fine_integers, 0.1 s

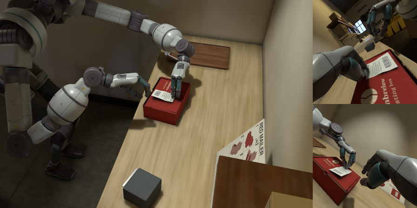R 661 -190 976, 56 14 -82, 80 19 57, 16, tips 21 39 154, 30 76 155, 6 76 154. L 798 -64 898, 3 -43 -90, -6 90 -43, 0, tips 21 -58 150, 31 -67 155, 6 -62 153. Base. Camera 969 -1324 1979, -15 72 -67, 97 23 2
66094,-19023,97613,16605,21126,6654,1633,2133,3927,15390,2956,7596,15494,634,7603,15383,79824,-6425,89777,-1019,30470,-6896,0,2099,-5808,15009,3056,-6726,15550,617,-6192,15330,0,0,0

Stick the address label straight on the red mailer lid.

66242,-19044,97519,16615,21133,6650,1655,2103,3889,15394,2958,7595,15495,635,7616,15390,79962,-6393,90372,-1028,30503,-6807,0,2405,-7314,14365,2888,-4795,14742,686,-5592,15077,11,-1,1
